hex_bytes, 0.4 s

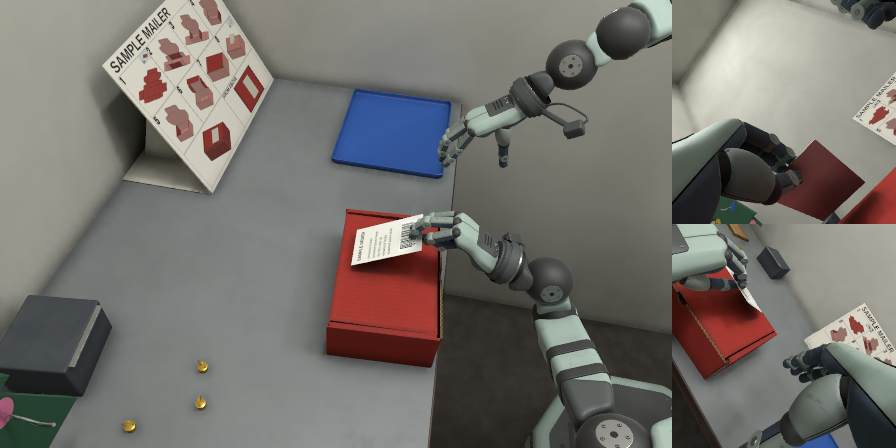R 237 575 678, -8 100 -1, -100 -8 -5, 81, tips 13 -11 103, 18 88 105, 3 90 105, -11 90 102. L 132 601 538, -90 35 24, 34 93 -9, 0, tips 13 -36 103, 20 -45 104, 4 -45 104, -9 -36 47. Base. Camera 1504, 1 73 68, 100 -2 0

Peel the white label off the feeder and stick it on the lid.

8008008008008008000008008008008008008008008008008008008007F47FC80A7D67F57F2FFF800800800800800800800800800800800800800800800
